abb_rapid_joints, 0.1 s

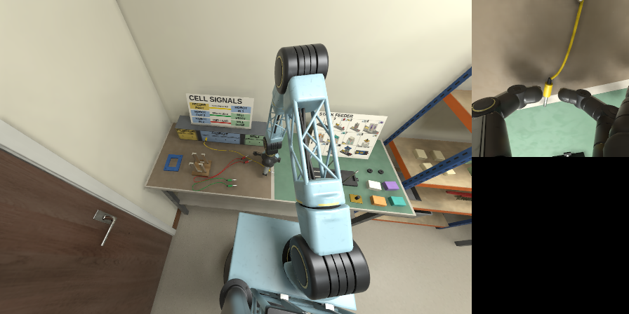R joints -17 56 -4 116 -5 7 33, 591 103 22, 2 -7 -100, 97 -22 3, 23, tips 0 -24 158, 30 125 157, 0 22 160, -30 125 157. Torso joints 730. Camera 10 216 1008, 54 9 -84, 17 -98 0
MoveAbsJ [-17.0,56.5,-4.3,116.4,-5.2,7.3,32.7], vmax, fine, tool0;
g_MoveTo 22.9;
Set_thumb [0.0,-24.2,158.1];
Set_index [30.3,124.5,157.1];
Set_middle [0.0,22.0,160.0];
Set_ring [-30.3,124.7,156.8];
Set_torso [730.0];

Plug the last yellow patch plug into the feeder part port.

MoveAbsJ [-17.0,58.3,-4.4,115.5,-4.8,6.5,32.9], vmax, fine, tool0;
Set_thumb [0.0,-24.8,157.8];
Set_index [30.3,125.4,156.8];
Set_middle [0.0,22.7,160.0];
Set_ring [-30.3,124.0,157.2];
